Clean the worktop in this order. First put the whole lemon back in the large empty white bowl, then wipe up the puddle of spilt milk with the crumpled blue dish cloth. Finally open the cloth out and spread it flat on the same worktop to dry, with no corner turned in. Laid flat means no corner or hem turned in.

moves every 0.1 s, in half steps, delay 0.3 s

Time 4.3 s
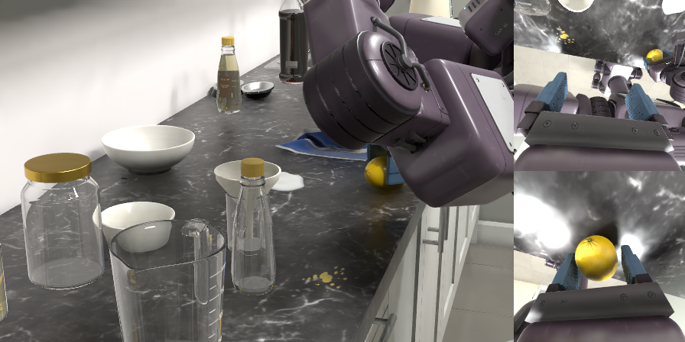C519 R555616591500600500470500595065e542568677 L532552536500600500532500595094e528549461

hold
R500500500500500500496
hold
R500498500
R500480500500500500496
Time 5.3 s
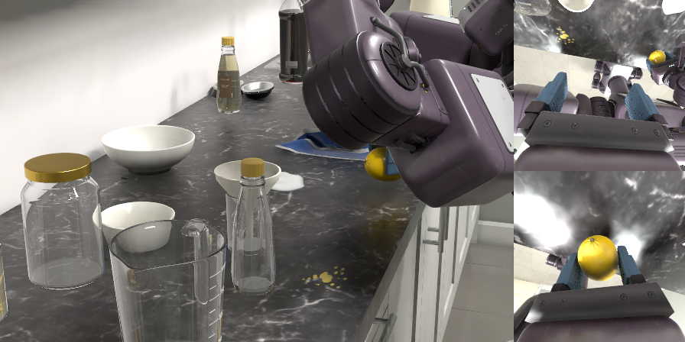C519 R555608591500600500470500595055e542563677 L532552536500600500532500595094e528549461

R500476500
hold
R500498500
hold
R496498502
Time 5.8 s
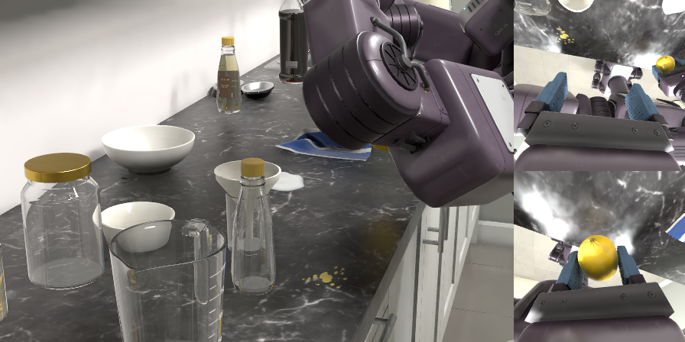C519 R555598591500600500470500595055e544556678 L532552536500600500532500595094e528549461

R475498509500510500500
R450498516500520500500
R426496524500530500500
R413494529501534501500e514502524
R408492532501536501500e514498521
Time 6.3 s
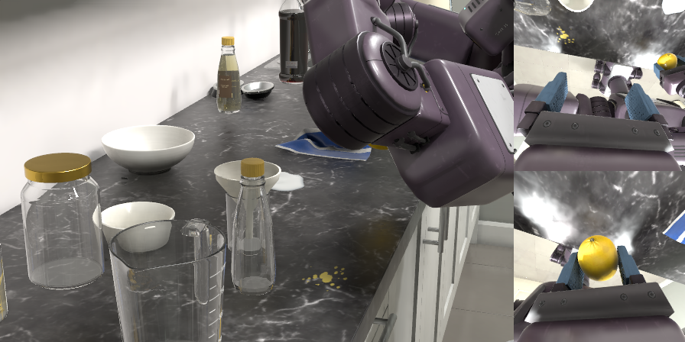C519 R552598593500600500475500597055e545557679 L532552536500600500532500595094e528549461

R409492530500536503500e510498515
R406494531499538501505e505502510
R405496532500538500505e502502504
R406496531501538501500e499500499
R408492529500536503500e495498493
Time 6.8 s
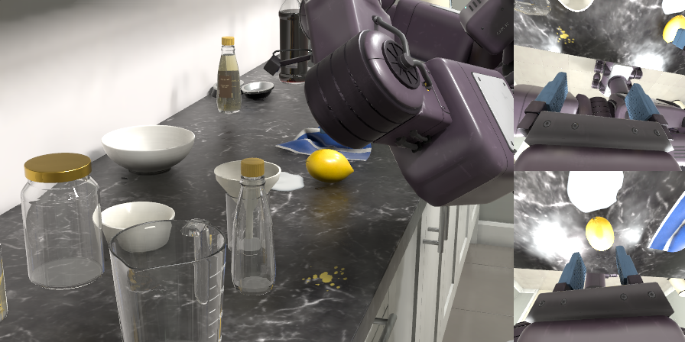C519 R529596600500600500506500600051e547558684 L532552536500600500532500595094e528548461

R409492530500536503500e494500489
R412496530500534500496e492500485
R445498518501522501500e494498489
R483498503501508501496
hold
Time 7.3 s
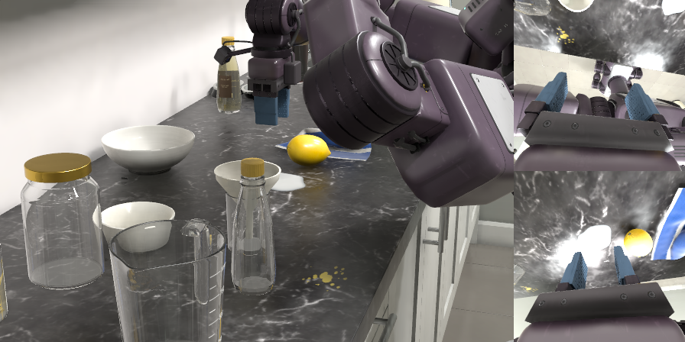C519 R502595609501600500542500591042e547558683 L532552536500600500532500595094e528548461

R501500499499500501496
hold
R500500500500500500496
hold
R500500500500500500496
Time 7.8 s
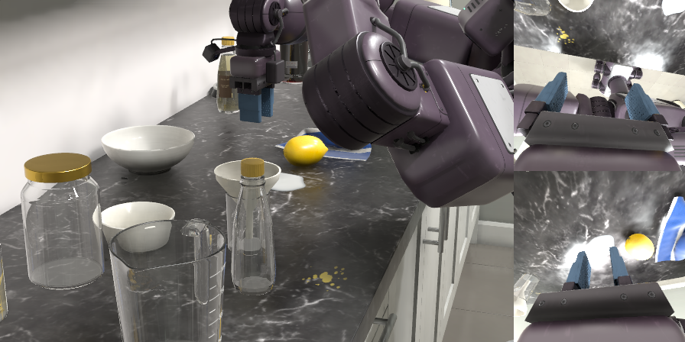C519 R500595609500600500545500589034e546558682 L532552536500600500532500595094e528549461

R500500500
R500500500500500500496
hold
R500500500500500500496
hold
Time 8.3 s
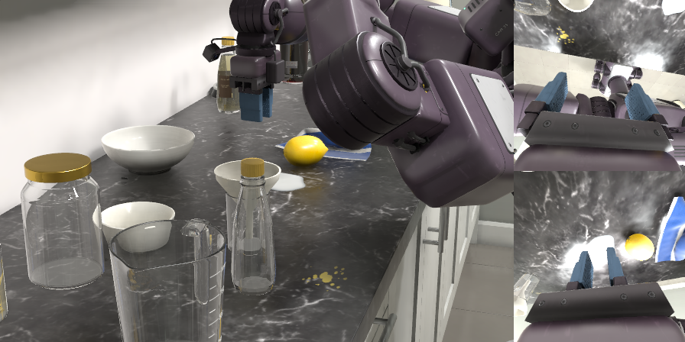C519 R499595609500600500545500589022e546558682 L532552536500600500532500595094e528549461

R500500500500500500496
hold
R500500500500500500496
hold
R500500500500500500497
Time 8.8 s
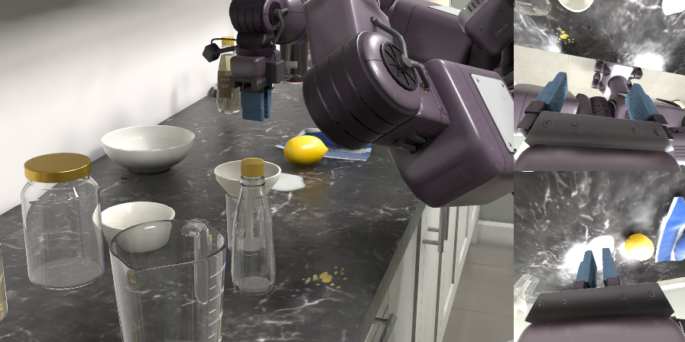C519 R499595609500600500545500589014e546558682 L532552536500600500532500595094e528549461

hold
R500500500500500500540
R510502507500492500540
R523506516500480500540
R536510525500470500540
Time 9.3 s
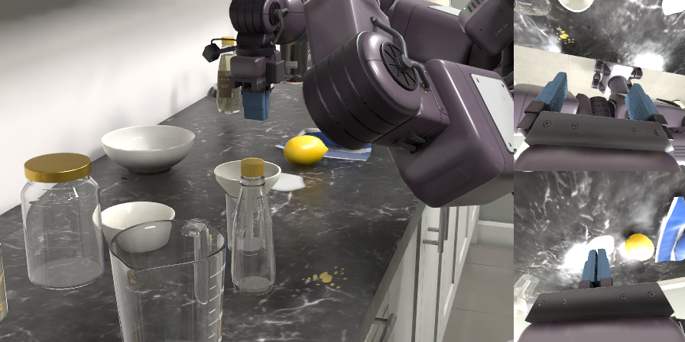C519 R499595609500600500545500589001e546558682 L532552536500600500532500595094e528549461

R544510532500464500540
R548512534500462500540
R548512534499460499534
R549512532500460497500
R548512534501460499500
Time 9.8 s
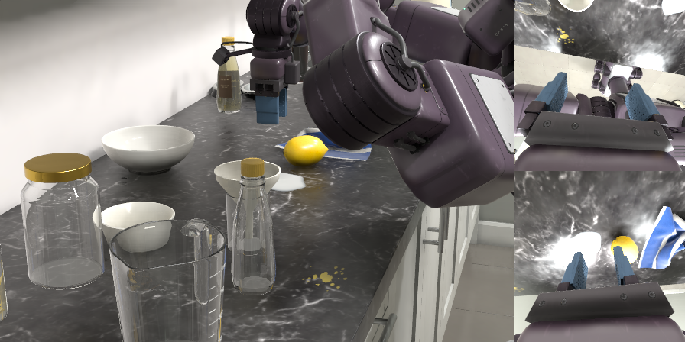C519 R509597616499600500520500598059e551560692 L532552536500600500532500595094e528549461

R544512529500466500500
R535510524500472500500e527502530
R522506515501482499500
hold
hold
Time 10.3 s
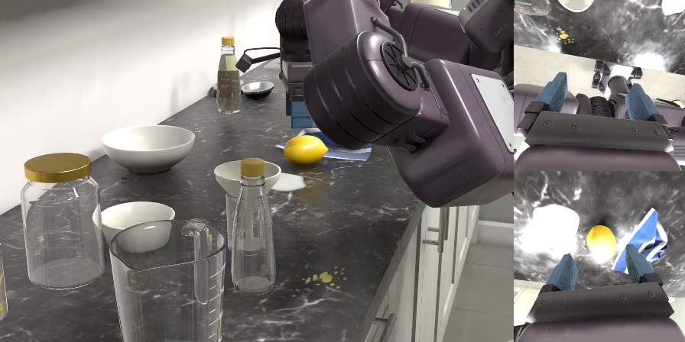C519 R520600624499600500487500599078e559563702 L532552536500600500532500595094e528549461

R500500500499500499500
hold
R500500500500500500500
R500516500500494500500
R501538499500488500500
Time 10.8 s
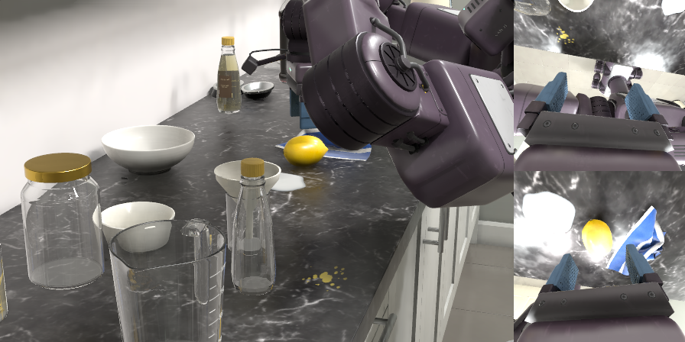C519 R522600625500600500484500599078e560563702 L532552536500600500532500595094e528549461

R501552499500486500500
R500554500
R500550500500496500500
R500544500
R500530500
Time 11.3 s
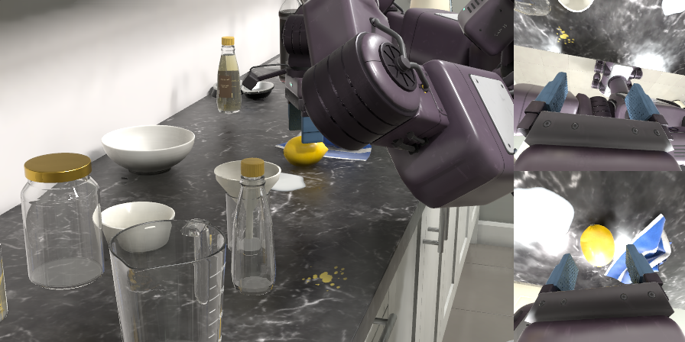C519 R522610625500600500476500597078e559568703 L532552536500600500532500595094e528549461

R500514500
hold
R501500499500500500493
hold
hold
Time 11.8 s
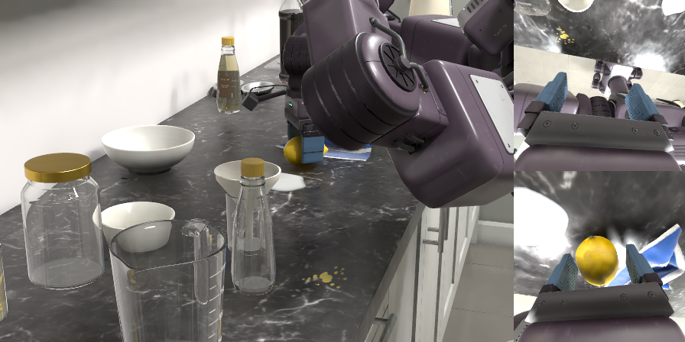C519 R522616625500600500475500597078e559572703 L532552536500600500532500595094e528549461

R501500501500500500493
hold
R500500500500500500493
Re501492499
R500500500500500500493
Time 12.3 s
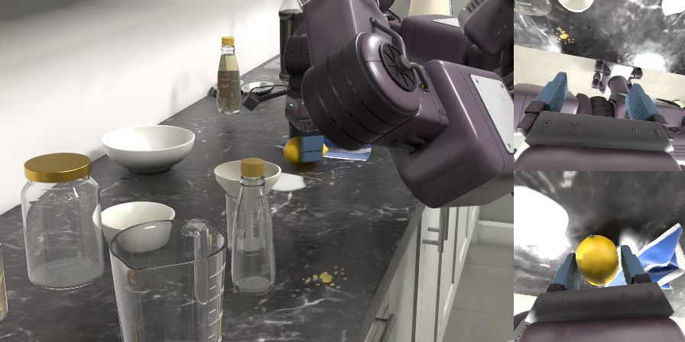C519 R522616625500600500475500597064e559572703 L532552536500600500532500595094e528549461

hold
hold
R497500500500500500493
hold
R500498500500500500493
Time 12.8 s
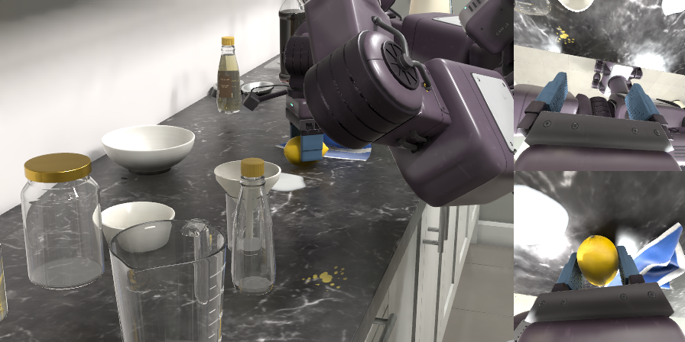C519 R522616625500600500475500597053e559571703 L532552536500600500532500595094e528548461

R500484500
R497466500
R496446499
R496432499
R497434500
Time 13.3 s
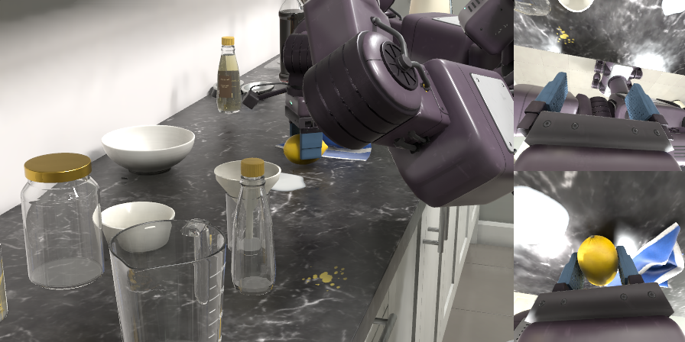C519 R521613625500600500475500597052e559569703 L532552536500600500532500595094e528549461

R497446500
R497470500
R497488500
R500498500
hold
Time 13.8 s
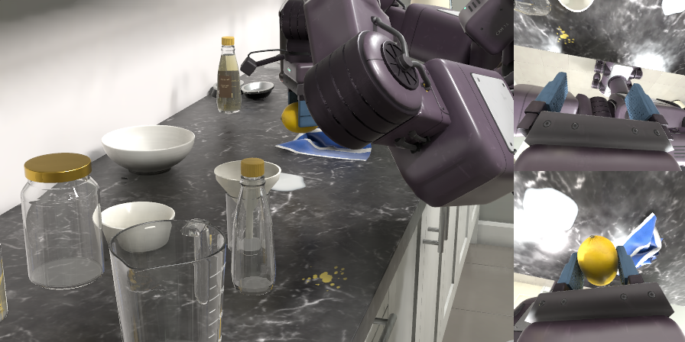C519 R521599625500600500475500597052e560563702 L532552536500600500532500595094e528548461

hold
R490500499500506500500
R473498500500516500500
R457496499500526500500e485490484
R448494498501534501500
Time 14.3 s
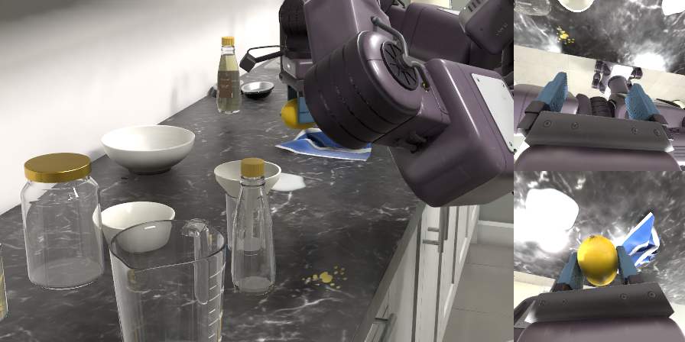C519 R520599625500600500477500597052e559563701 L532552536500600500532500595094e528548461

R442492498500536503500
R440492497499536501500
R440492497500538500500
R440492497501538501500
R441494499501536501500
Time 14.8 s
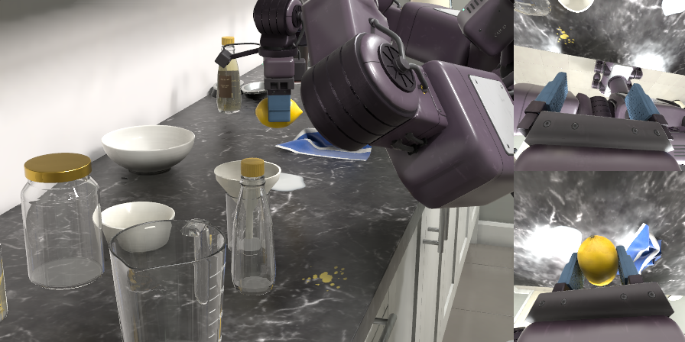C519 R506597624500600500506500600052e554561696 L532552536500600500532500595094e528549461

R441494499500536500500
R442492498499536501500
R440492497500536503500
R442492498501538501500
R442494498501538501500e479490458
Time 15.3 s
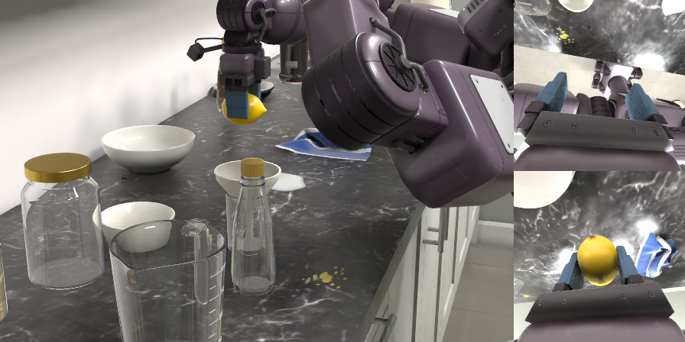C519 R490596623501600500539500592052e548561687 L532552536500600500532500595094e528549461

R442494498501536501500e480490457
R442492498499536501500e480494454
R443496497499536501500
R446500499501536501500
R450504498501536501500
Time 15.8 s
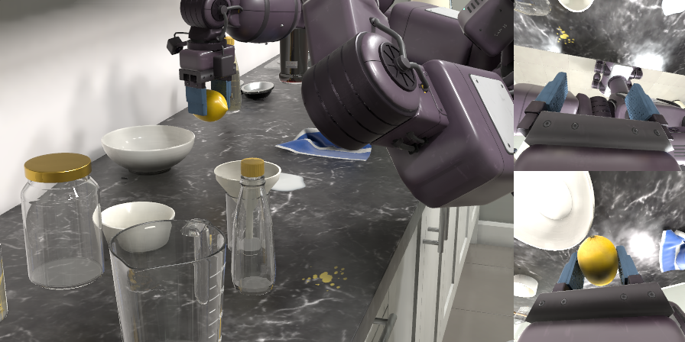C519 R475594623500600500567500574052e543559676 L532552536500600500532500595094e528549461

R453508498501536501500
R446528496500526500500
R436554495
R442572495
R457572496
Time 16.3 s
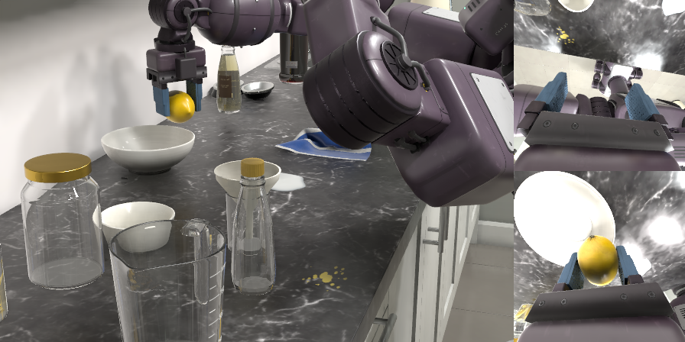C519 R461596622501600500587500550052e537561662 L532552536500600500532500595094e528548461

R477554498
R490540499500498503518
R497526500
R500514500
hold
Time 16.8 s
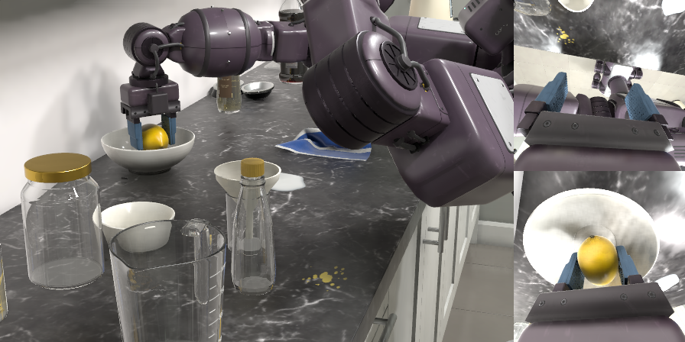C519 R451612621500600500587500549052e533570649 L532552536500600500532500595094e528548461

hold
hold
hold
hold
hold
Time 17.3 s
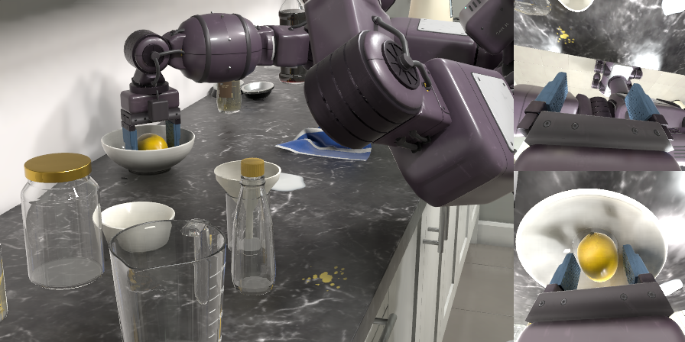C519 R452613621500600500587500549070e533571650 L532552536500600500532500595094e528548461

hold
hold
R511470502
R527438503
R546414507
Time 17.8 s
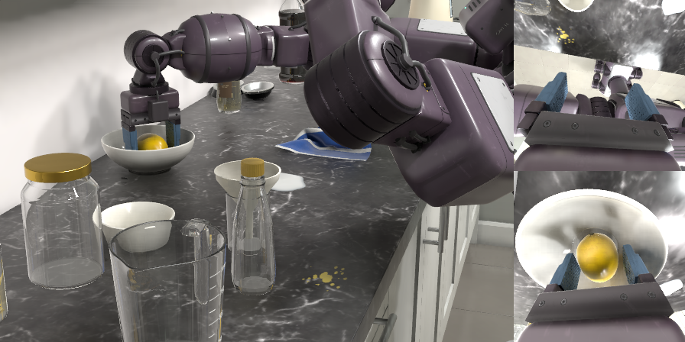C519 R451613621500600500587500549070e533571650 L532552536500600500532500595094e528548461

R560418509500504500504
R568444514500516500500
R577474520500528497507
R589498525500536497500
R596510526500538500511
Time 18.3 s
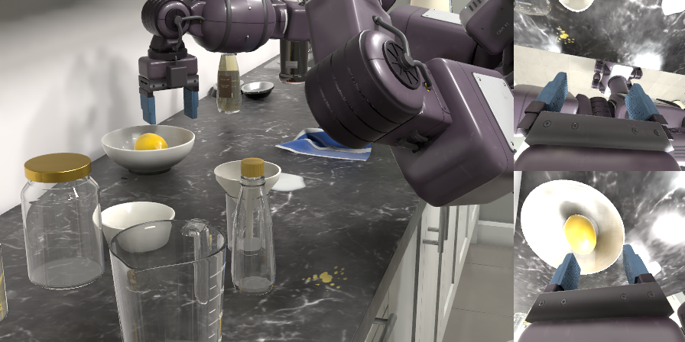C519 R464596623499600500589501545070e539560667 L532552536500600500532500595094e528548461

R601516526500540500500e552494591
R603520527499540499504e556492584
R602522529500540497500
R603520530499540499504
R604520529499540499500
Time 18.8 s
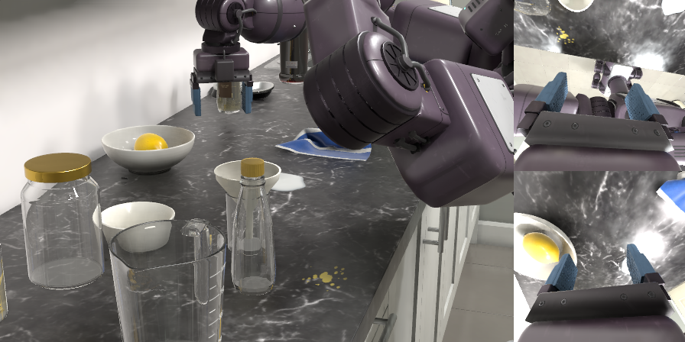C519 R489598630499600500599501513085e551559691 L532552536500600500532500595094e528549461

R603522527499540499503
R603522527500540497500
R600520527500538497500
R584516524500532500500e558492540
R566514517500526500500e546492529
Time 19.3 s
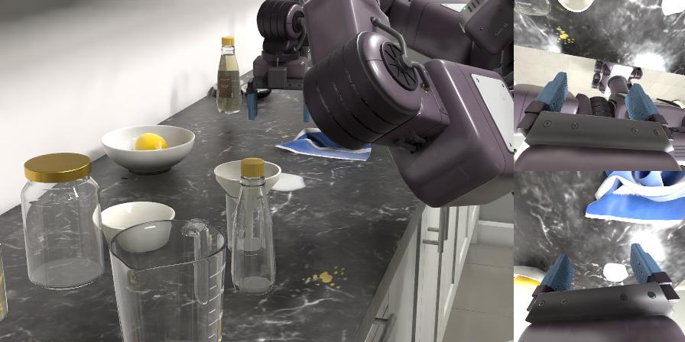C519 R516603638499600500597501477092e567559708 L532552536501600500532500595094e528549461

R536508509500516497500
R513504504500506497500
hold
hold
R497524494
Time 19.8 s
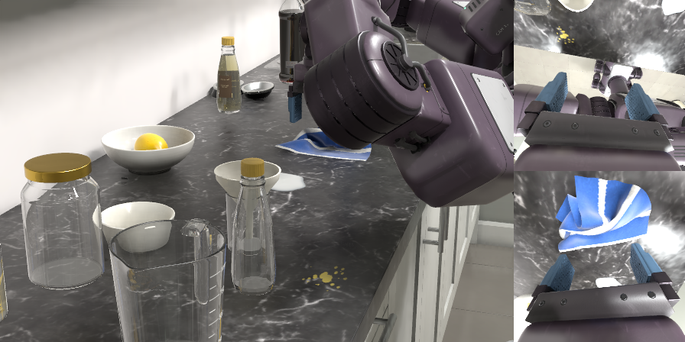C519 R530606642500600500591500459092e577558715 L532552536500600500532500595094e528549461

R494550492
R495560493
R497550497
R501542499
R501538501
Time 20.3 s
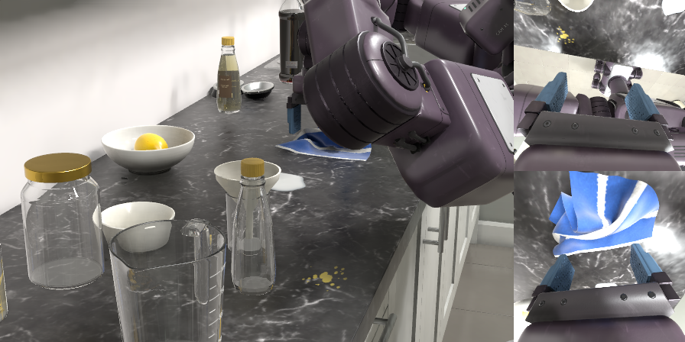C519 R529614641500600500591500459092e575562714 L532552536501600500532500595094e528549461

R501526501e499504499
Re500498500
hold
hold
R483508468
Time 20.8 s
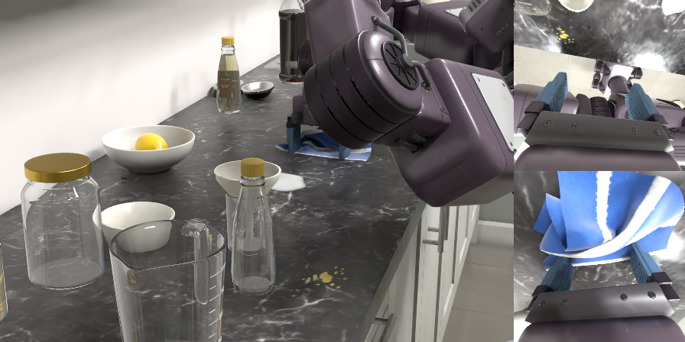C519 R529621640499600501591501459092e574564714 L532552536500600500532500595094e528548461

R466508433
R456508413499498499500
R457508414e425506434
R462508424e437504436
R463510431e447506440
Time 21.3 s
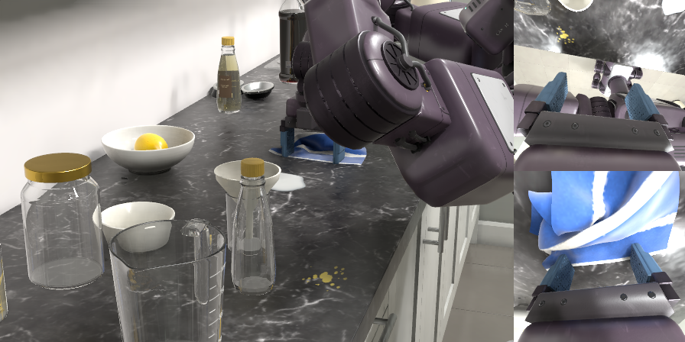C519 R524621632499600501591501459092e567565710 L532552536500600500532500595094e528549461

R465508435
R468508432
R480508419
R489508406
R471508408
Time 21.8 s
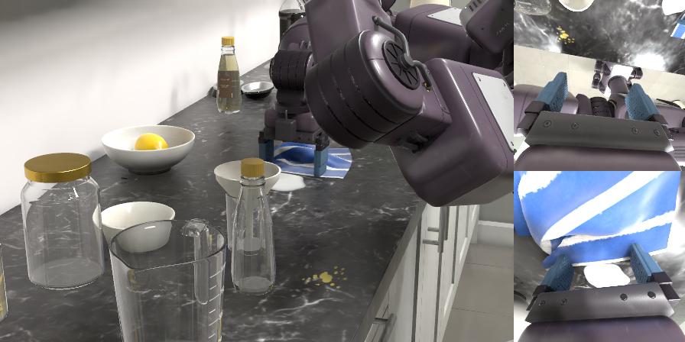C519 R515621613499600501591501460092e552566693 L532552536500600500532500595094e528548461

R451508417e457506417
R473508429e470502432
R509508437
R533508441
R529508445
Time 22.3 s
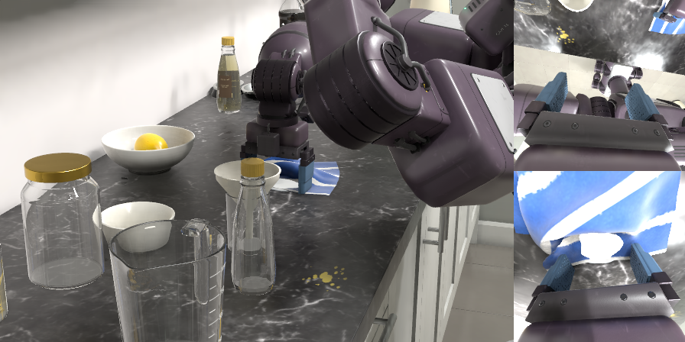C519 R507621591499600501591501459092e540567673 L532552536500600500532500595094e528549461

R487508464
R444508484
R421508495499500499503
R426508494
R482508478
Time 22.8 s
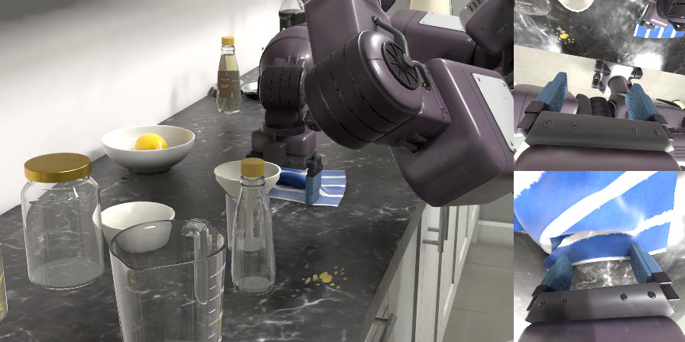C519 R507621579499600500592501460092e536568660 L532552536500600500532500595094e528548461

R542508460
R577508449
R573508453
R516508482
R452508513e499504499
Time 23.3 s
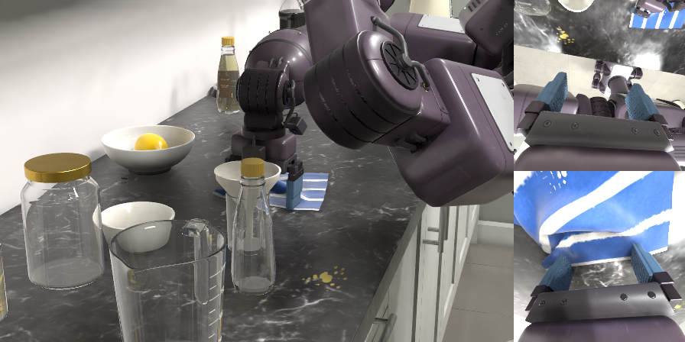C519 R507620572499600500591501460094e534568654 L532552536500600500532500595094e528548461

R415508533e499506501
R421508533
R488508516
R559508498
R600508486
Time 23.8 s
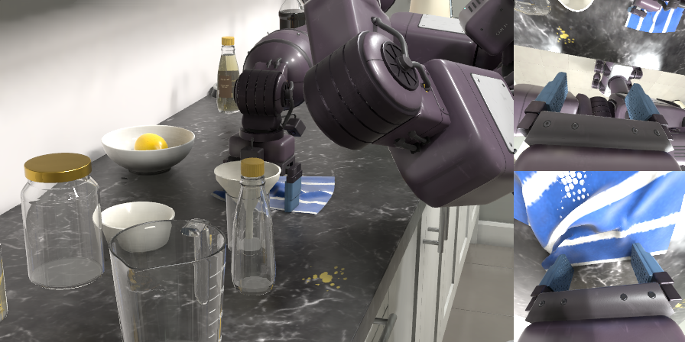C519 R498621573499600500592501460094e534568652 L532552536500600500532500595094e528549461

R594508486
R527508509
R452508534
R410508550
R415508547
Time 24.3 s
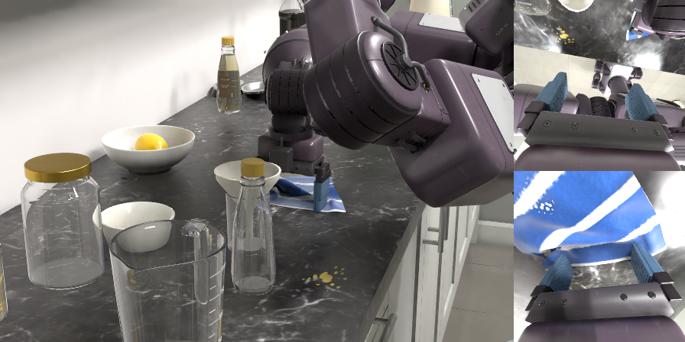C519 R514620572499600500592501460094e535567656 L532552536500600500532500595094e528549461

R476508526
R538508506e505494518
R573508491
R582508488
R583508487
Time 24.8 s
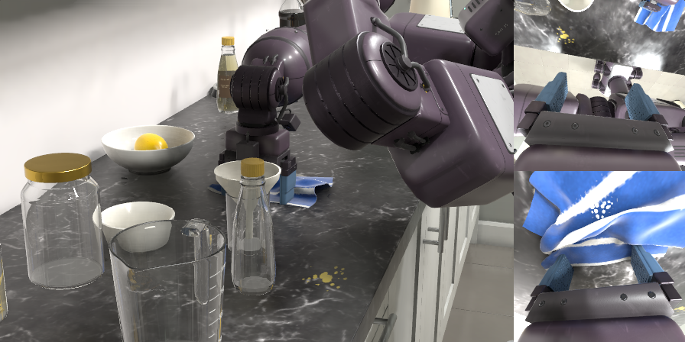C519 R501621580499600500591501460094e535569660 L532552536500600500532500595094e528549461

R577508487
R551508492
hold
hold
hold
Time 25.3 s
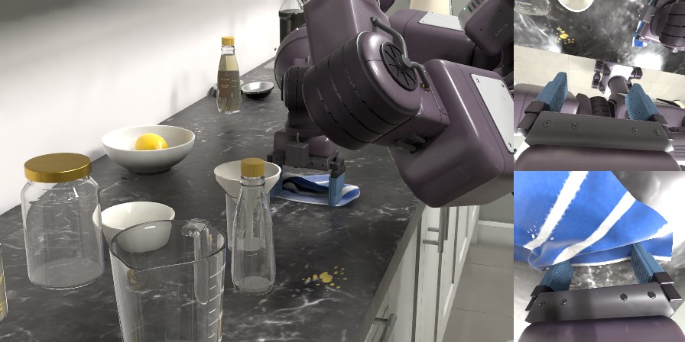C519 R522620577499600500592501460094e536566663 L532552536500600500532500595094e528549461

hold
R472508515
R445508530
R428508540
R427508541
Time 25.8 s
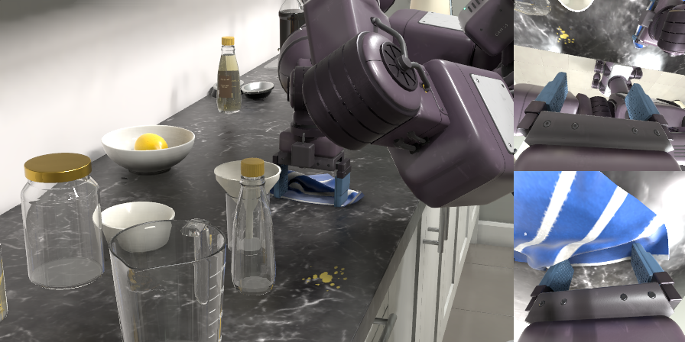C519 R522620577499600500592501460094e536566663 L532552536500600500532500595094e528549461

R427508541e503506511
R438508538e503504508
R491508519e505502513
R550508499e505500518
R583508490e505498518
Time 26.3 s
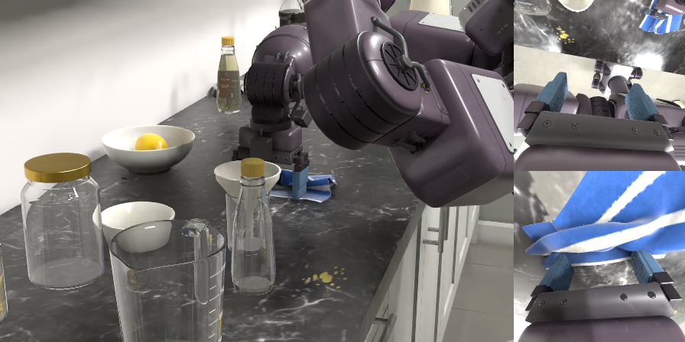C519 R502620588499600500592501460094e538568667 L532552536500600500532500595094e528549461

R590508488e506498514
R591508487e505496510
R580508490
R523508510
R462508533
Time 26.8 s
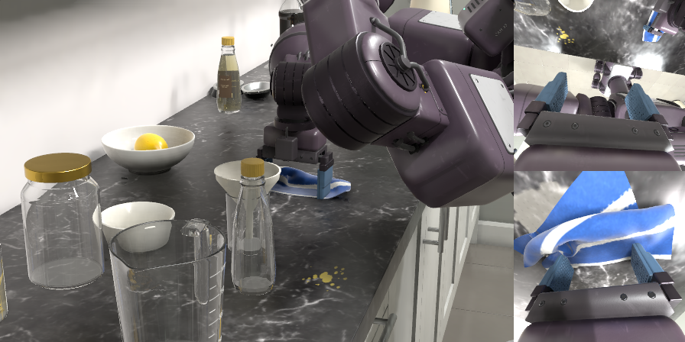C519 R520620586499600500592501460094e539566671 L532552536500600500532500595094e528549461

R428508545
R421508547
R420508546
R431508542
R487508523
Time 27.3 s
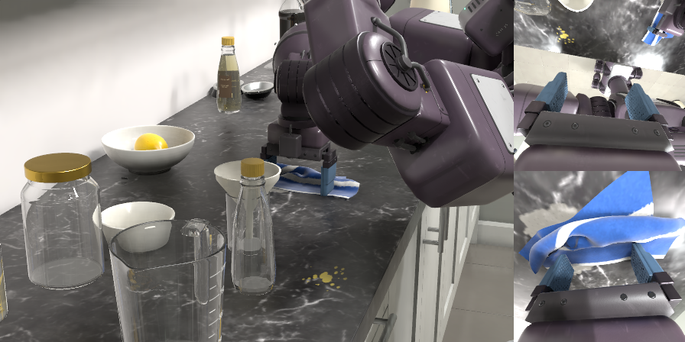C519 R513620593499600500592501460094e541567675 L532552536500600500532500595094e528549461

R550508502e509494517
R583508490e509492517
R590508488e508494512
R590508488e506498511
R580508490e505498507
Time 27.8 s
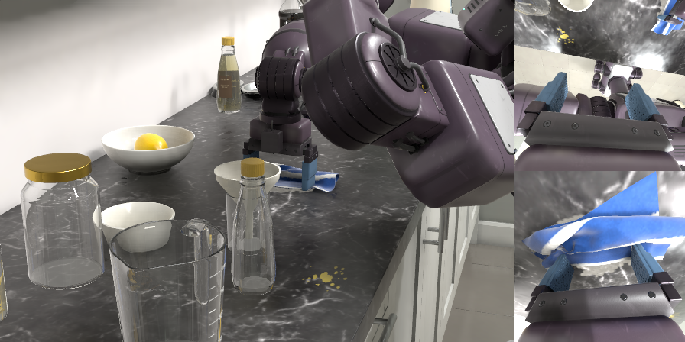C519 R514620597499600500592501460094e542566679 L532552536500600500532500595094e528549461

R524508509
R463510531
R428510545
R421508547
R418508547
